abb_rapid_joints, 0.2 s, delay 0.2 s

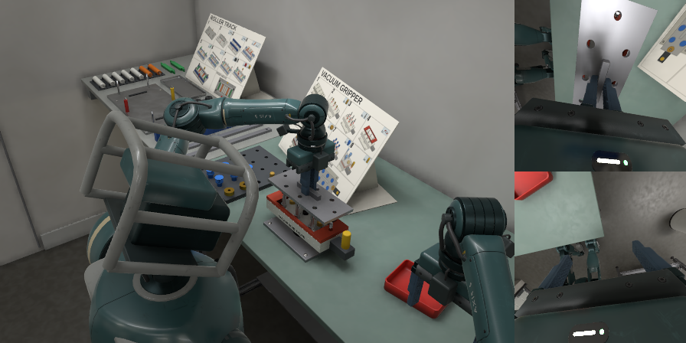R joints 125 59 -88 104 -63 115 -128, 376 -281 200, 0 0 -100, 0 -100 0, 110. L joints 124 35 -106 85 -63 97 -42, 487 184 151, 0 0 -100, 100 0 0, 12. Torso joints 256. Base. Camera -160 -534 821, 48 69 -54, 82 -57 -1
T_ROB_R: MoveAbsJ [124.6,58.5,-88.2,104.3,-62.9,114.9,-127.9], vmax, fine, tool0;
T_ROB_R: g_MoveTo 110.0;
T_ROB_L: MoveAbsJ [123.8,34.9,-106.0,84.6,-63.1,96.8,-42.5], vmax, fine, tool0;
T_ROB_L: g_MoveTo 11.6;
Set_torso [255.9];
Set_base [0.0,0.0,0.0];

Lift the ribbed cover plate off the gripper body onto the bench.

T_ROB_R: MoveAbsJ [124.7,58.5,-88.1,104.3,-62.8,115.0,-127.8], vmax, fine, tool0;
T_ROB_L: MoveAbsJ [124.7,26.5,-103.0,87.7,-59.3,94.7,-31.0], vmax, fine, tool0;
T_ROB_L: g_MoveTo 0.0;
Set_base [-0.1,0.1,0.0];
